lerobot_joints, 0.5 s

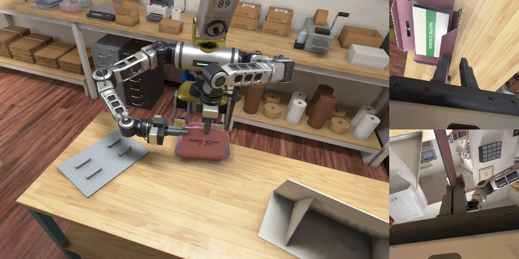R joints 77 45 -87 85 -4 52 82, 487 -37 159, -5 100 0, -100 -5 0, 2. L joints 114 14 -96 72 -68 96 -30, 488 40 191, 1 -1 -100, 100 4 1, 24. Torso joints 348. Base. Camera 1106 27 750, -73 -4 -68, -11 99 7
{"right_j1.pos": 77.3, "right_j2.pos": 44.8, "right_j3.pos": -86.6, "right_j4.pos": 85.5, "right_j5.pos": -3.7, "right_j6.pos": 52.5, "right_j7.pos": 82.2, "right_grip.pos": 2, "left_j1.pos": 113.8, "left_j2.pos": 13.7, "left_j3.pos": -96.4, "left_j4.pos": 71.6, "left_j5.pos": -68.1, "left_j6.pos": 96.1, "left_j7.pos": -29.6, "left_grip.pos": 22, "t1.pos": 347.9, "forward.pos": 0.0, "left.pos": 0.0, "turn_left.pos": 0.0}

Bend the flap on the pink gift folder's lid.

{"right_j1.pos": 77.6, "right_j2.pos": 45.1, "right_j3.pos": -86.7, "right_j4.pos": 86.1, "right_j5.pos": -3.5, "right_j6.pos": 51.5, "right_j7.pos": 83.0, "right_grip.pos": 0, "left_j1.pos": 112.8, "left_j2.pos": 14.0, "left_j3.pos": -97.0, "left_j4.pos": 72.9, "left_j5.pos": -68.4, "left_j6.pos": 95.0, "left_j7.pos": -29.0, "left_grip.pos": 22, "t1.pos": 347.1, "forward.pos": -0.1, "left.pos": -0.1, "turn_left.pos": 0.0}
